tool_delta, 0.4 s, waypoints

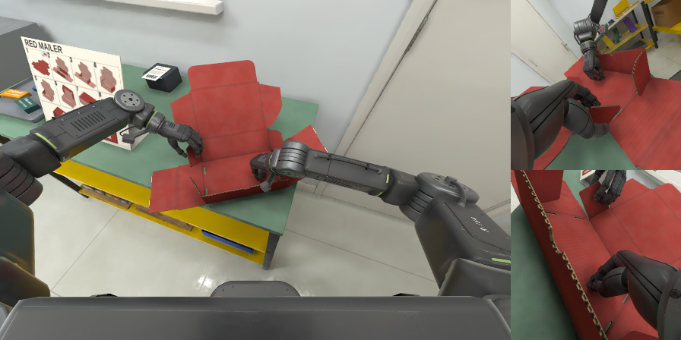R 12 514 337, 0 100 1, -66 -1 75, 0, tips 11 43 101, 17 37 103, 3 41 103, -10 42 102, -24 44 92. L -203 460 392, 23 97 -11, -97 23 6, 32, tips 13 -17 105, 18 -62 105, 3 -62 105, -10 -63 102, -23 -64 92. Base. Head 0 54. Camera 1287, 0 81 58, 100 0 0

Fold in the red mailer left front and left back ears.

R500499508501500500500t507526482i498485491m501491496r500501500l500501500 L499500500500500500487t500493500i500508500m500508500r500507500l500507500 B500500500 E500500
